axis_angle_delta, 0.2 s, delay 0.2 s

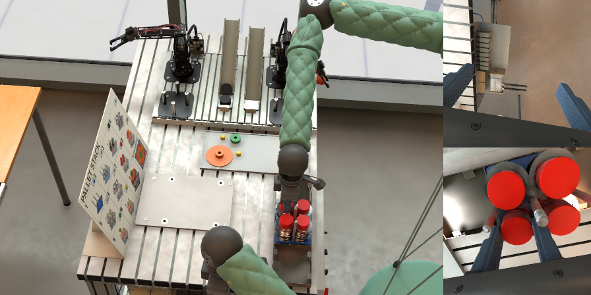R 588 68 74, 0 0 -100, -11 99 0, 38. L 698 482 277, 0 0 -100, 0 100 0, 110. Base. Camera 566 1105 1601, 13 -61 -78, -98 -20 0

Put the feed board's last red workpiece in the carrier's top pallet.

right position: 0.0 0.0 -0.2; gripper: 5.3
left position: 0.0 0.0 0.0
base: 0.0 0.0 0.0
